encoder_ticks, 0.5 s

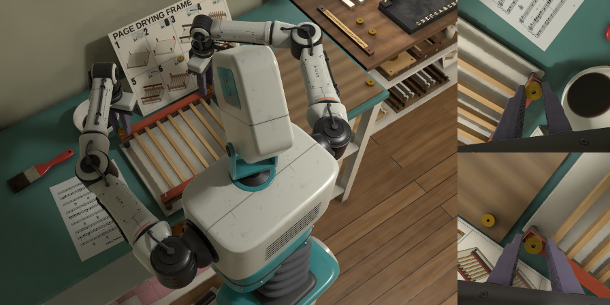R joints 95 38 -99 76 -85 85 -165, 557 -252 105, 1 0 -100, -38 92 -1, 38. L joints 87 3 -82 45 82 -93 166, 598 54 107, 0 0 -100, 82 57 0, 26. Torso joints 340. Base. Camera -356 416 1438, 42 -35 -84, -66 -75 -2
3134,2482,921,2914,1082,3017,168,38,3034,2082,1120,2562,2976,985,3938,26,340,0,0,2048

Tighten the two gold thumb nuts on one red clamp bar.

3134,2480,920,2912,1081,3019,365,15,3033,2083,1124,2564,2973,984,3742,15,340,0,0,2048
